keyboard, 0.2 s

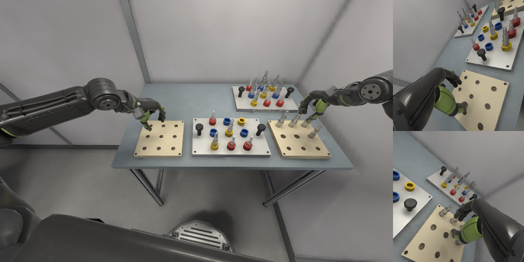R 424 393 401, 0 100 0, -2 0 100, 27, tips 15 26 125, 24 68 126, 6 68 126, -10 40 66, -21 39 59. L -163 424 386, 1 100 0, -59 1 -81, 46, tips 15 -16 124, 23 -78 126, 7 -77 125, -10 -41 66, -21 -39 59. Base. Camera 550, 0 77 63, 100 0 0

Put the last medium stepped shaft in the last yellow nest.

R> d45 f5 s2 e3 x1
